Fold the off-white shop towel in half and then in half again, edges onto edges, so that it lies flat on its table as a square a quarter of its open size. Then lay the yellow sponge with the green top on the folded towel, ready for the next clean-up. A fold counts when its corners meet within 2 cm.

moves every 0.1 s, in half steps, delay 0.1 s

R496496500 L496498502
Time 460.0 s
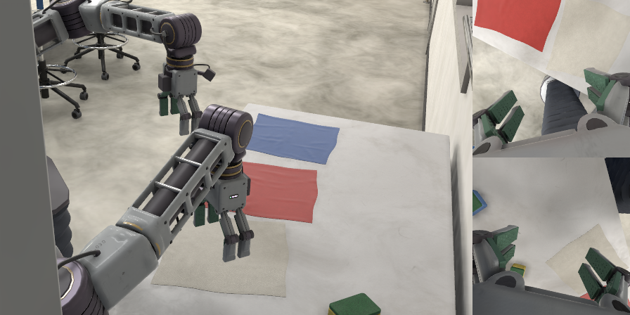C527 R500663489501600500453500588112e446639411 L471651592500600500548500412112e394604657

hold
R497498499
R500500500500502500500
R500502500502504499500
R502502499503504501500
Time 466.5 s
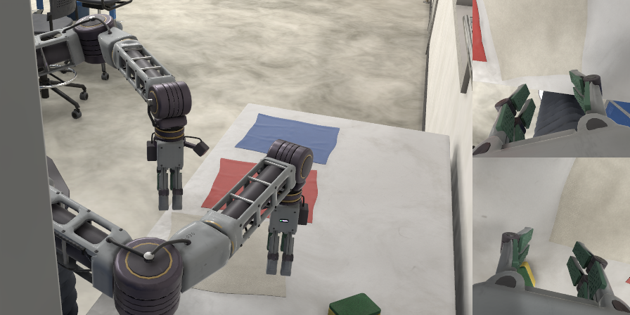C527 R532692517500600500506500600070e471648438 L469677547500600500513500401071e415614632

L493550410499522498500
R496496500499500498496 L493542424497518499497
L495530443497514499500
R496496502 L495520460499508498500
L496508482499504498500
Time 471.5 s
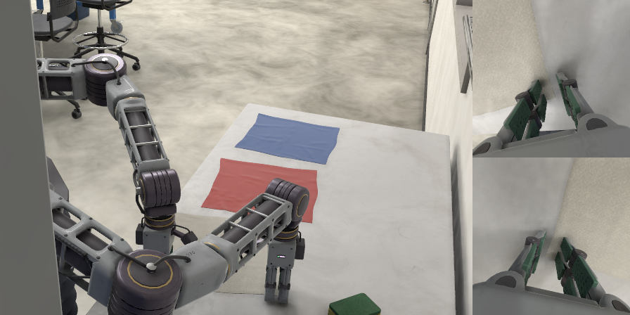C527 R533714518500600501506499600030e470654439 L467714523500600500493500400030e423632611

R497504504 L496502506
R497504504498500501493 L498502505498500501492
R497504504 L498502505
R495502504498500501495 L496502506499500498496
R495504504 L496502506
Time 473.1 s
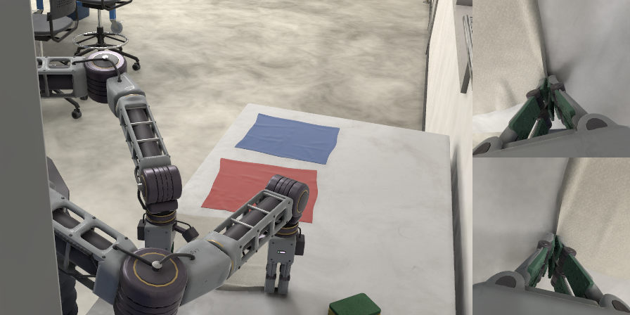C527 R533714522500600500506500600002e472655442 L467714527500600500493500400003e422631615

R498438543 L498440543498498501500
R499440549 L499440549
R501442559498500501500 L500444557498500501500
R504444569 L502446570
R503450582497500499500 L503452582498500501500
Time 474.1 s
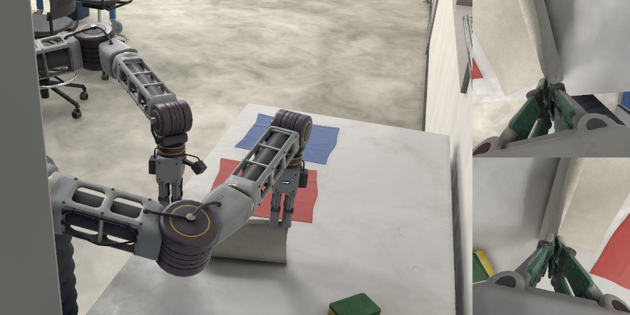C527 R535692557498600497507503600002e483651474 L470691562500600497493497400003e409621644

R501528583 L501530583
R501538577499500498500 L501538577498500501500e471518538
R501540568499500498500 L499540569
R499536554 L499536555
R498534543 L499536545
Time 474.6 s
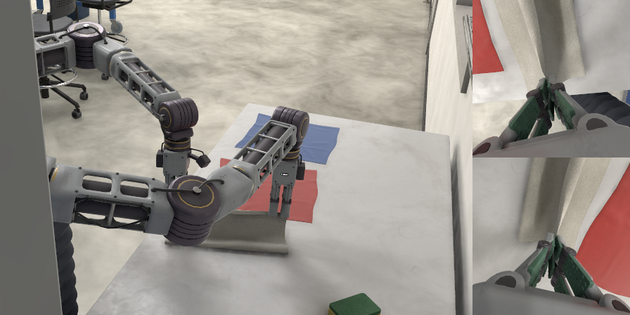C527 R537699577498600496507505600002e483651496 L471699581499600495493495400003e401625656

R498536534499500498500 L499536536
R500538529 L499536531
R498534525 L498534525
R500524518 L497524517
R497510508 L497510508
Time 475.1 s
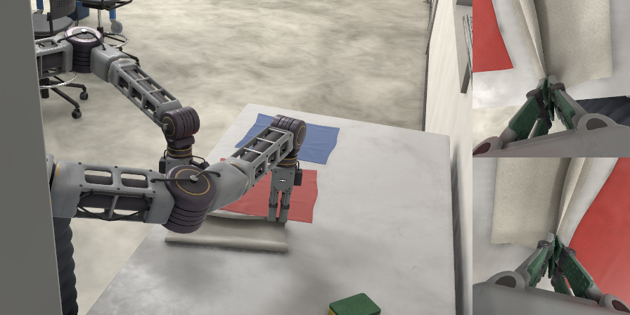C527 R537710588498600494507506600002e480653508 L471710593499600495493495400003e397630660

hold
L497496499
hold
hold
R497496499500500500513 L498498501498500501514
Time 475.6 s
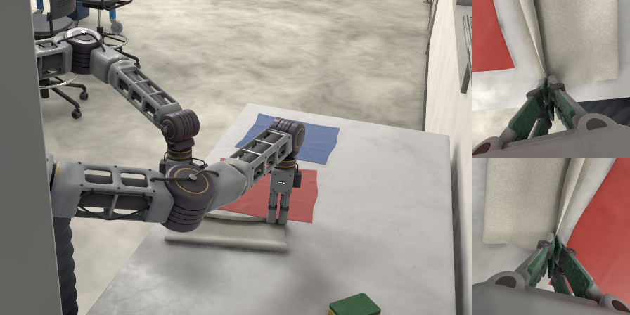C527 R537712589499600495507505600002e479653509 L471712594500600496493496400003e397630660

R497496499
hold
hold
R496496500502500499504 L497496499502500499503
R498496510510500498500 L500498509510500498500
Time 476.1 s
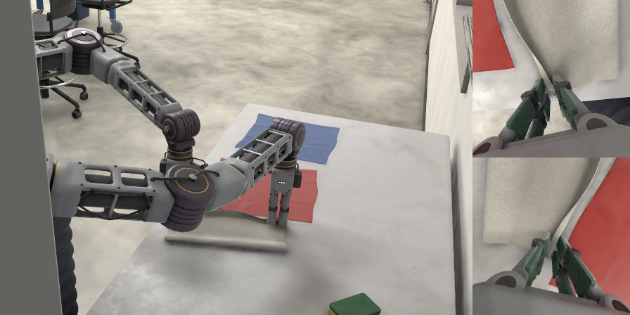C527 R537712589499600495507505600016e479653509 L471712594499600495493495400017e397631660

R499498521519498498500 L503500521517500499500
R498498525519498498500 L502500528517500499500
R498498525513500499500 L502498528513500499500
R498492525506500499500 L498496523506500499500
R497486521504500498512 L499488521504500500512
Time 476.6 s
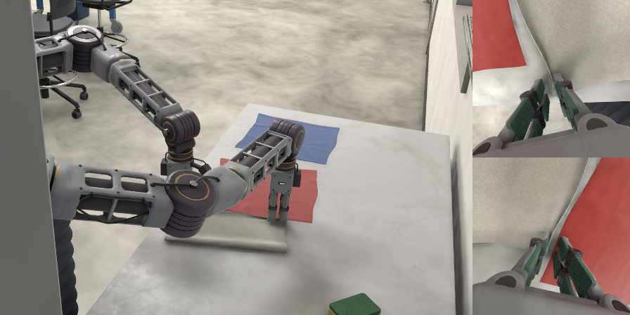C527 R538712594500600506507494600020e479655507 L472712599500600506493506400020e398628659

R498464510 L499464512
R497442499502502499520 L499440503500500500523
R499434489500516500500 L493426508
R499440485499534503506 L488424521498500501514
R501456484499552503500 L486432535497500499500e470470521
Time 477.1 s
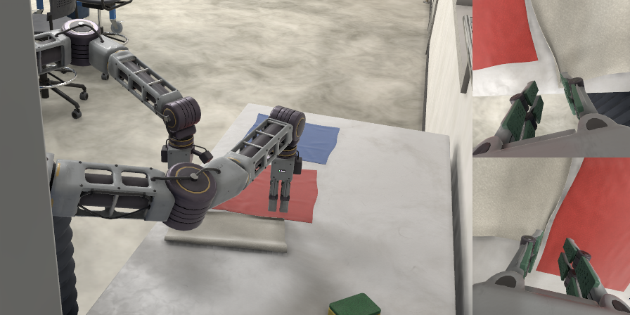C527 R538703596501600508511492599040e480651507 L472702602500600507493507400045e395624661

R503472483497564504504 L482442546496500500511
R503484483497568504500 L481452549
R506486484497568504503 L483456548496500502511
R503488483497568504500e498502514 L482460546
R503488483497570504504e495504513 L482458546496500502510
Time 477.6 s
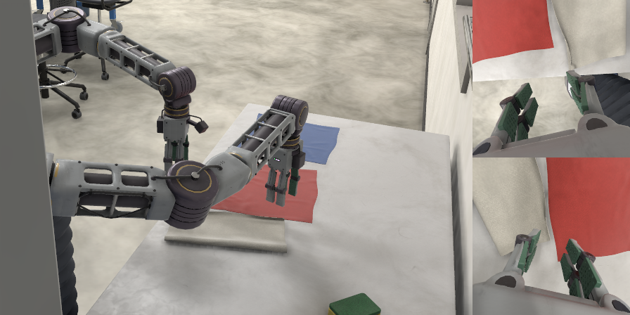C527 R539696592502600506561494579051e481649505 L468688614501600504493504400070e385618668

R502490481496568502500 L482458546
R502492481496568502503 L482460546497498499511
R505492482497568504500 L482462546497498499500
R505490482497568504503 L483460548496500502508
R503490483497560504500 L483462543
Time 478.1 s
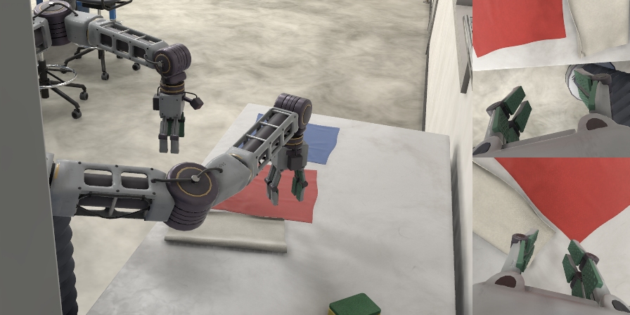C527 R541694588501600502596498528058e481650505 L464678626501600501494501400090e375615674

R500492487498548501500 L485468534498500501500
R500494491498528501500 L491480518
L496492506
R499496498500502500500
L499498498
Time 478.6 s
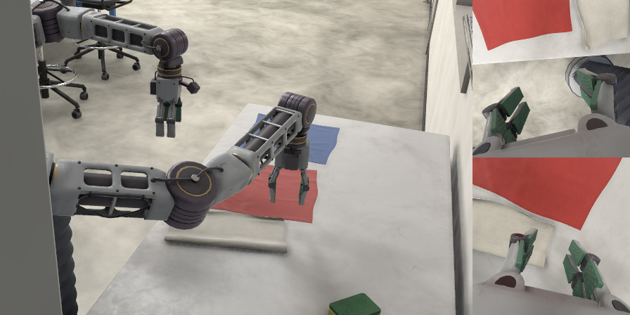C527 R542693586500600500600500493061e481649505 L461672634500600499493499400095e369615676

R496496497
hold
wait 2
R496498497
L498496496
R497498495
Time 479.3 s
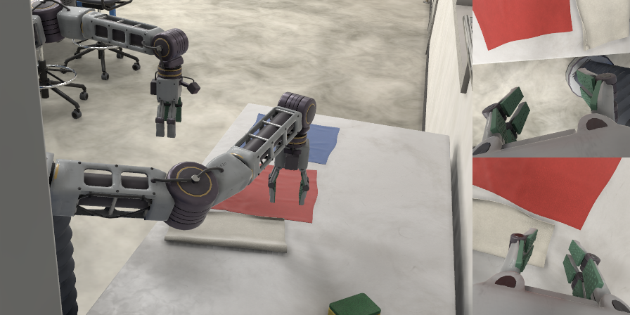C527 R542693585500600500600500492061e481650505 L461672634500600500493500400095e369615676

hold
L499498498
R497496499
R495504494500500500490
R493522481
R493538470500502500481
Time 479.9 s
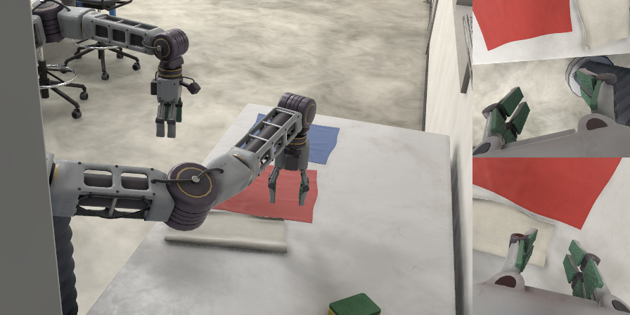C527 R542693585500600500600500492061e481650504 L462672633500600500493500400095e370615676

R493544466500504500500
R493544466500504500493
R493540475
R494536483
R496534491
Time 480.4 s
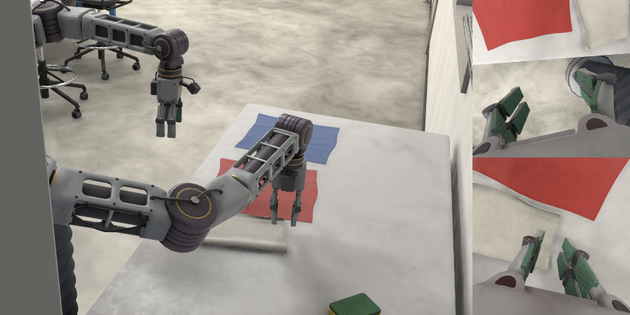C527 R540704578500600500599500490036e481657495 L462672633500600500493500400095e370615676

R496530497
R497528499
R497520499
hold
hold
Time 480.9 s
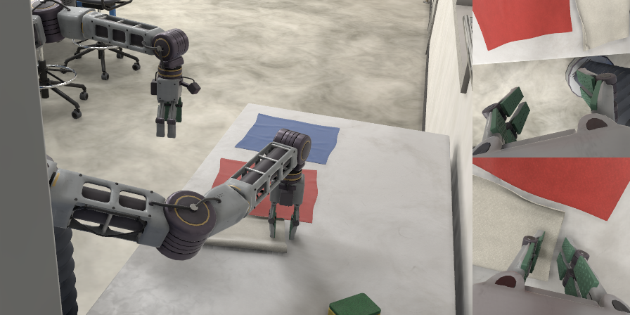C527 R540713577500600500599500490036e480660494 L462672633500600500493500400095e370615676

hold
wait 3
R500496500
hold
R497496499
R496496497500502500500
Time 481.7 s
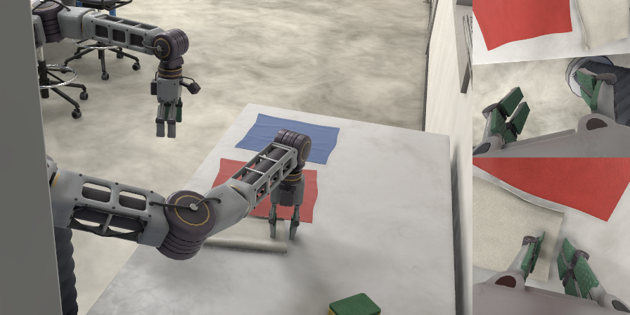C527 R540713577500600500600500490036e480660495 L462672633500600500493500400095e370615676

hold
R497500499
R497504499
R497506499
R499506498
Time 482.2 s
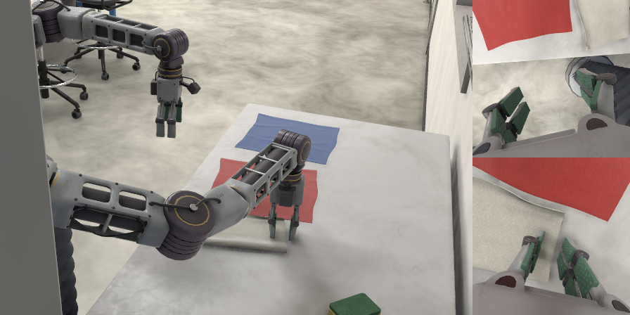C527 R540714577500600500599500489036e480660495 L462672633500600500493500400095e370615676

hold
hold
hold
R496506497
R495506498
R493506499500500500492
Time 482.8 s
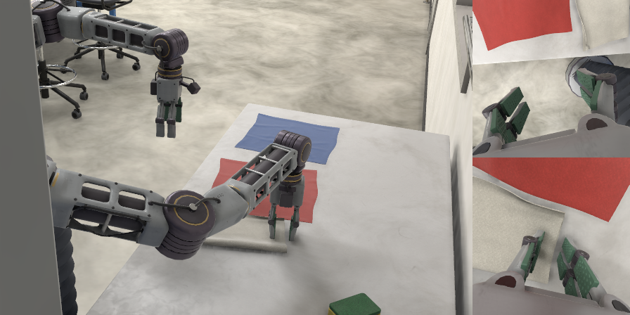C527 R540714577500600500599500489036e480660495 L462672633500600500493500400095e370615676

R490506498
R490506498499500498488
R492506497
R492506497500500500490
R490508498
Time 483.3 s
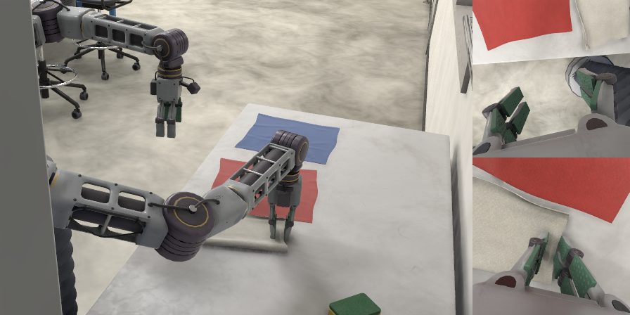C527 R538714577500600500599500489022e480661494 L461672633500600500493500400095e370615676

R492506497500500500493
R492506497
R492506497
R490508498
R490508498
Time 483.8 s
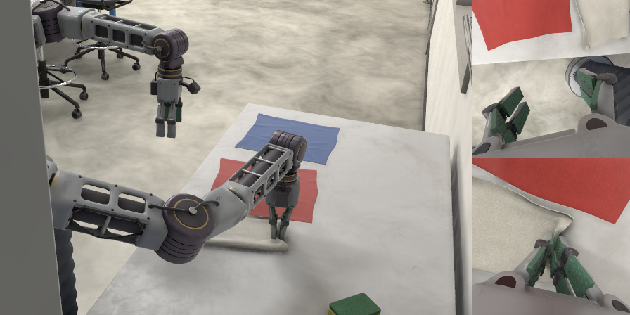C527 R537714577500600500599500490008e480661493 L462672633500600500493500400095e370615676

hold
hold
hold
R490482498
R484466499
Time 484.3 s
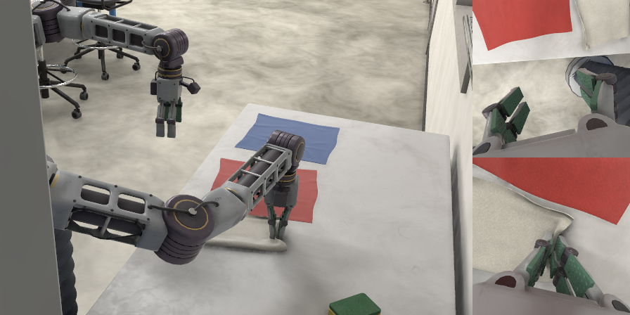C527 R536714577500600500599500490008e480661493 L462672633500600500493500400095e370615676

R480452500
R482452500
R487464500
hold
hold
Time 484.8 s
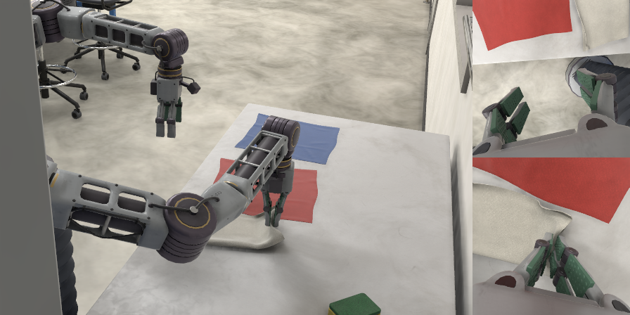C527 R533705578500600500599500490008e481659491 L461672633500600500493500400095e370615676

hold
hold
hold
R487480500499500494500
R474462501499500487500
R460450503499500483500
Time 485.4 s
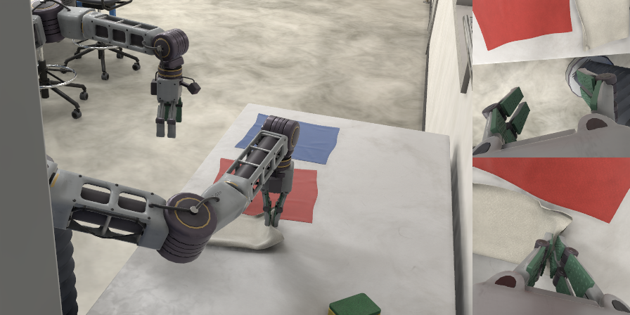C527 R533705578500600500599500489008e481659490 L462672633500600500493500400095e370615676

R446446503498500481500
R432442505498500477500
R424444507497500475500
R416454509497500475500e505484496
R409468509497500475500e510464498
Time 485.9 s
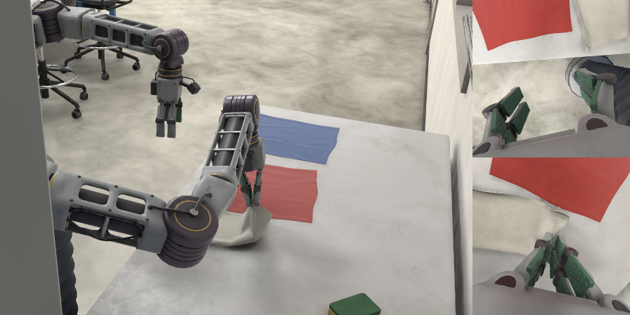C527 R518690579521598498597479490008e482657485 L462672633500600500493500400095e370615676

R405486509497500475500e510458502
R405504509496498478500e509458514
R410520507498498481500e504478518
R417534506498498486500e502488523
R426542506498498490500e500492529
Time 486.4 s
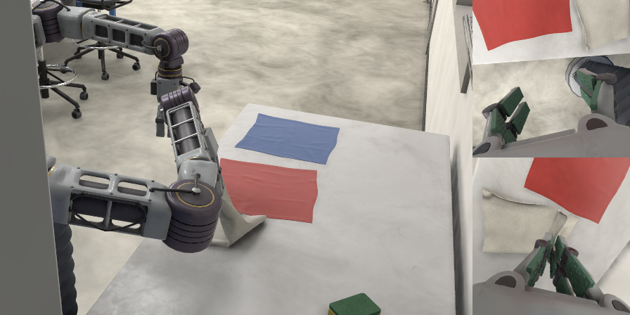C527 R494689582542591496590458491008e484648485 L462672633500600500493500400095e370615676

R436544506498498492500e498500529
R451544503e496516520
R459542502
R470540501500498500500
R472542502
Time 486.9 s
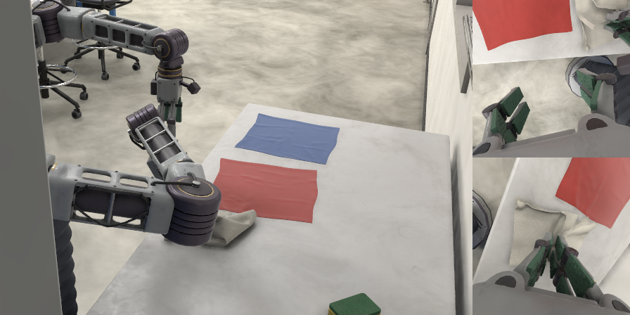C527 R480700584548588496588452493008e484649491 L462672634500600500493500400095e370615676

R476540500
R482532500
R488518499
R495504498
hold
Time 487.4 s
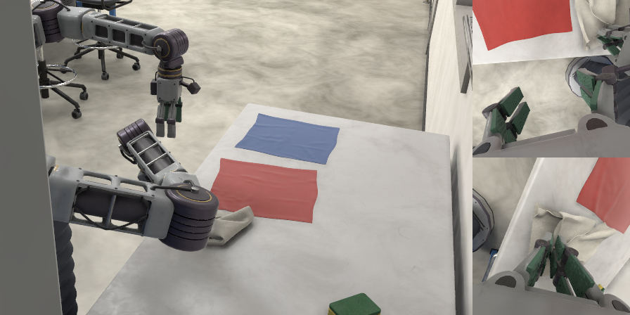C527 R474710585548588496588452494008e482654493 L462672634500600500493500400095e370615676

hold
hold
hold
R501498497
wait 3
R509480496
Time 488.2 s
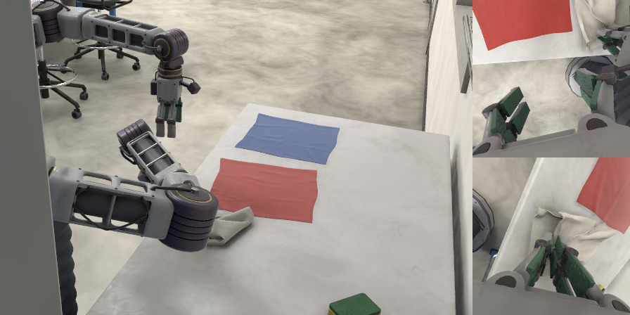C527 R474710584548588496588452494008e482654493 L462672634500600500493500400095e370615676

R520460495
R532446494
R540442492501500502500
R554440492501500506500
R562442491501500511500
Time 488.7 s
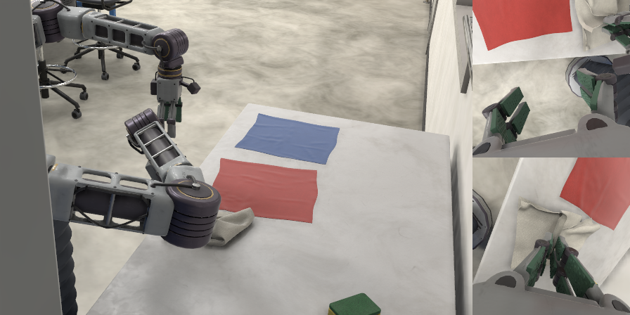C527 R480701584547588497588453494008e484649489 L462672634500600500493500400095e370615676

R570448489502500514500
R577456490501502517500
R582468490502502519500
R583480490503502521500
R583494490503502521500
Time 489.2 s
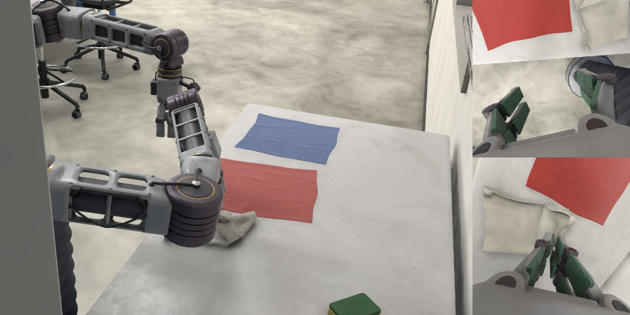C527 R499689581535594497593465492008e485644483 L462672633500600500493500400095e370615676

R583504490501502522500
R578518492501500522500
R572526493503500521500
R563534493504502518500
R554536492503502516500
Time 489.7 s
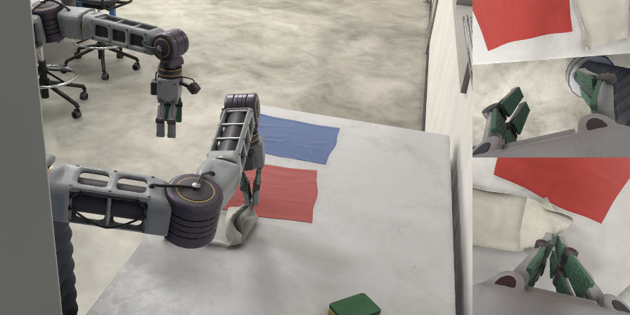C527 R519691579517599498598483491008e485644483 L462672633500600500493500400095e370615676

R543538493502500514500
R536536496502500510500
R527536496502500508500
R522532496501500506500
R512518497
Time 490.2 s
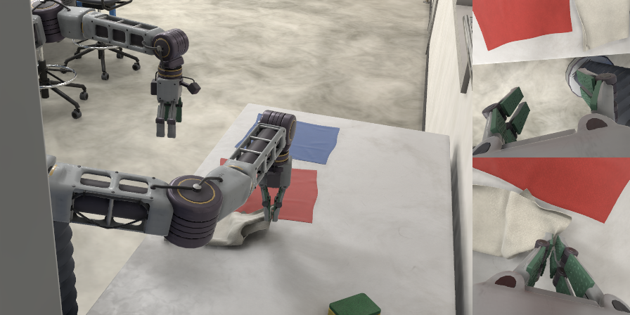C527 R532701578503600500599498490008e484648488 L462672633500600500493500400095e370614676

hold
hold
hold
hold
R487482501498502496500
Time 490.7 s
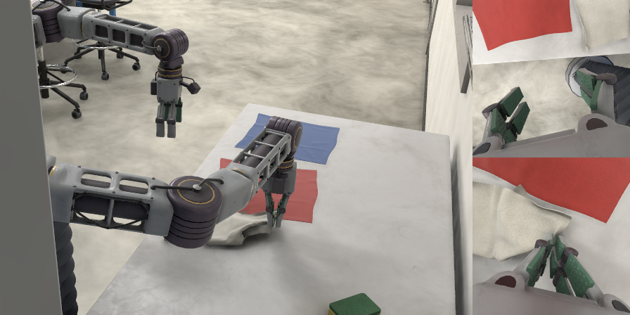C527 R534705578500600501600500490008e484649489 L462672633500600500493500400095e370614676

R475464503499502494500
R461450503499500489500
R454446502499500487500
R444442504497502484500
R435440508498502481500
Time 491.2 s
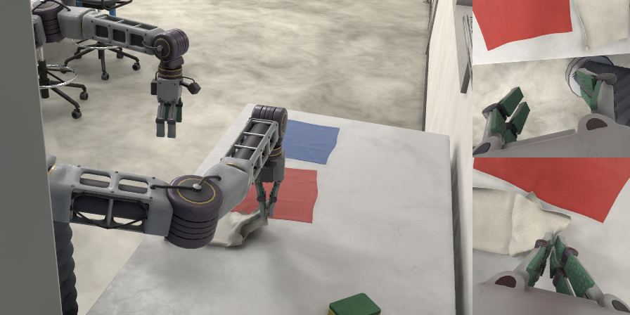C527 R528696578507600500599493489008e485646485 L462672633500600500493500400095e370615676

R425446509496500478500
R416454509495498476500
R409470507496498473500
R407488508497500475500
R407506508498500477500
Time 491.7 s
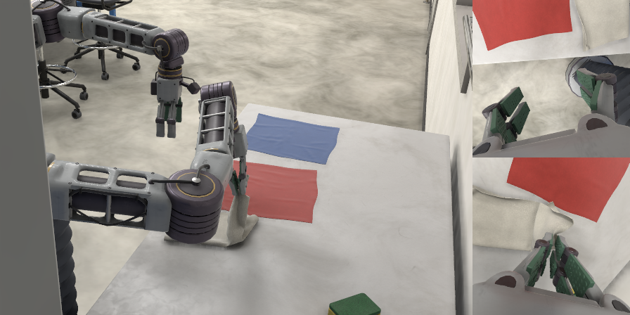C527 R508684581529596497595471490008e485641482 L462672633500600500493500400095e370615676

R409518509497498479500
R416532509497498484500
R424542507498498490500
R434548505498498492500
R444546504499498494500e498510523
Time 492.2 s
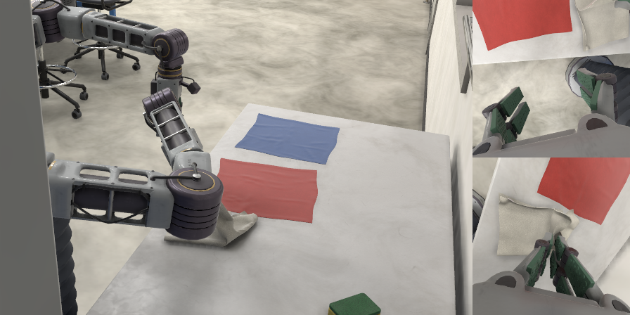C527 R486691584545589496589455492008e485644488 L462672634500600500493500400095e370615676

R457542502e499498521
R465540501e498500519
R471542500500498500500
R473544499
R478540499
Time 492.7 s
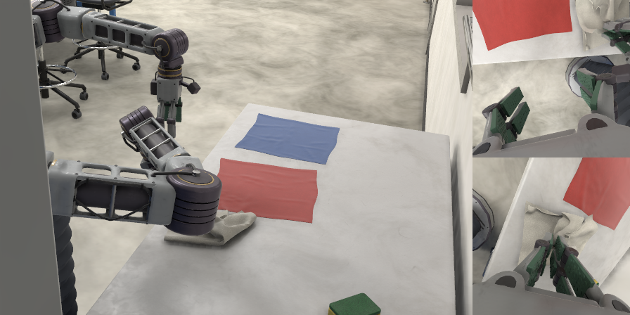C527 R475703585548588496588452493008e484646494 L462672634500600500493500400095e370615676

R482532500
R488518499
hold
R499496498
hold
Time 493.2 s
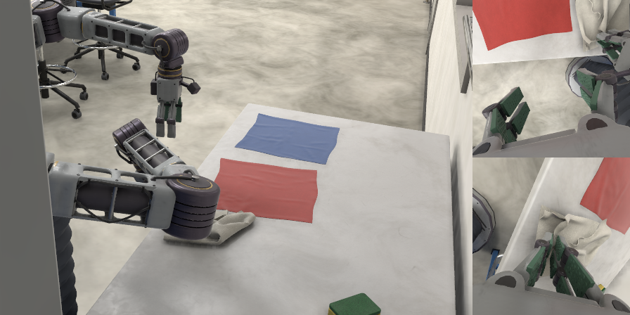C527 R471710585548588496588452494008e483649495 L462672634500600500493500400095e370615676

R499498498500500500508
hold
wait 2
R499496498
hold
R499496498502500504500
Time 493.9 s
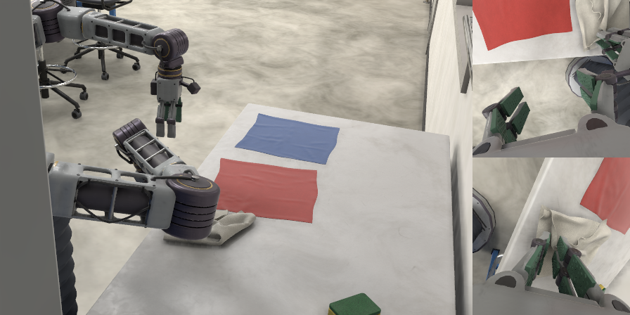C527 R472710585548588496588452494016e483650495 L462672634500600500493500400095e370615676

R495500498504502527500
R490502498504504551504
R486502498506504564500
R481500498507504563500
R475500498506502546500
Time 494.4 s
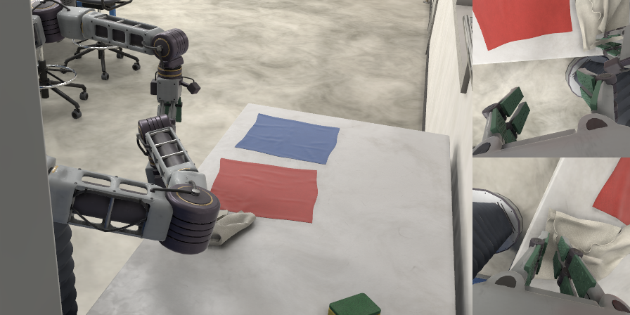C527 R469711585514599498599486491020e483652489 L462672634500600500493500400095e370615676

R471500500503502530500
R470498503501500517500
R474492501501500511506
R484474499501500506500
R495454498501500502515
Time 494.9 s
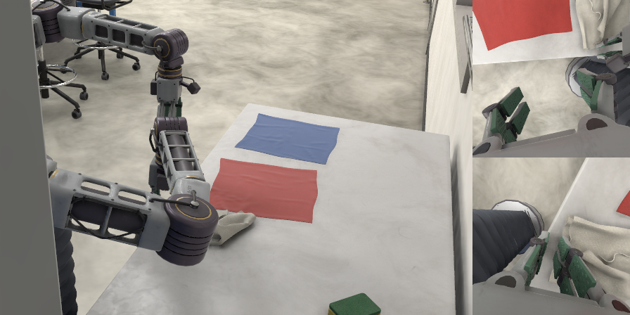C527 R463710586493600501599507489023e482656486 L462672634500600500493500400095e370615676

R504436500
R513428500500500500511
R537434509
R563452517499500498511
R590470526500500496500
